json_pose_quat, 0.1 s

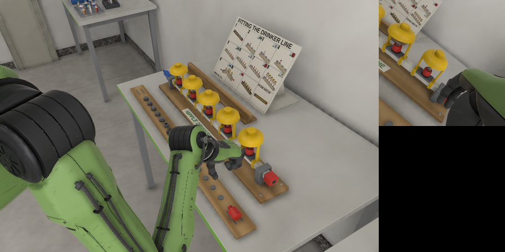R 431 -274 155, 7 -2 -100, 89 -44 7, 48, tips 15 15 124, 24 78 125, 6 78 125, -10 40 66. Base. Camera -95 -509 786, 65 42 -63, 49 -87 -7
{"arm": {"position": [0.431, -0.274, 0.155], "rotation": [0.027, 0.849, 0.527, 0.022], "gripper": 0.048, "thumb": [0.015, 0.015, 0.124], "index": [0.024, 0.078, 0.125], "middle": [0.006, 0.078, 0.125], "ring": [-0.010, 0.040, 0.066]}, "base": [0.000, 0.000, 0.000]}

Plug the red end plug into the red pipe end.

{"arm": {"position": [0.431, -0.274, 0.156], "rotation": [0.026, 0.849, 0.527, 0.022]}, "base": [0.000, 0.000, -0.058]}
